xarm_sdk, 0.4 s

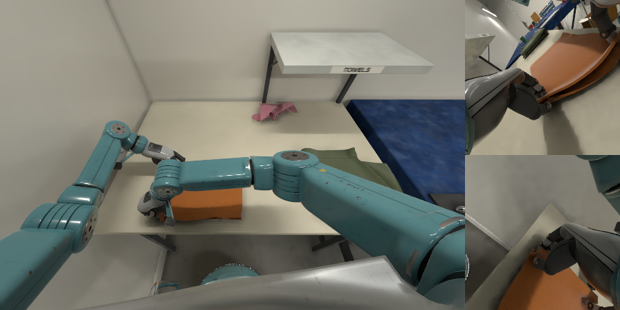R 353 189 16, -1 -12 -99, 15 98 -12, 11, tips 16 37 121, 21 61 123, 4 65 124. L 525 165 17, -2 -18 -98, 11 98 -18, 12, tips 16 -37 121, 21 -62 124, 4 -66 124. Base. Head -8 52. Camera 141 -10 560, 61 -8 -79, -14 -99 0
right.set_servo_cartesian([352.8, 188.7, 16.5, -173.3, 0.3, 171.1])
right.set_gripper_position(97)
right.move_thumb(16.0, 36.8, 121.3)
right.move_index(21.1, 60.6, 123.2)
right.move_middle(4.3, 65.1, 123.7)
left.set_servo_cartesian([525.2, 165.3, 17.4, -169.8, -0.2, 173.8])
left.set_gripper_position(103)
left.move_thumb(16.1, -37.3, 121.4)
left.move_index(21.1, -61.7, 123.6)
left.move_middle(4.2, -66.0, 123.7)
base.move(0.0, 0.0, 0.0)
head.move(-7.9, 52.1)

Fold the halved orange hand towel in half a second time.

right.set_servo_cartesian([352.6, 189.7, 15.9, -173.5, 0.2, 171.1])
right.set_gripper_position(130)
right.move_thumb(15.7, 33.0, 123.1)
right.move_index(21.1, 61.7, 124.5)
right.move_middle(4.3, 64.5, 124.6)
left.set_servo_cartesian([525.2, 165.0, 16.4, -169.8, -0.2, 173.8])
left.set_gripper_position(142)
left.move_thumb(15.8, -32.9, 123.0)
left.move_index(21.2, -62.7, 124.6)
left.move_middle(4.2, -64.9, 125.0)
base.move(0.1, 0.0, 0.0)
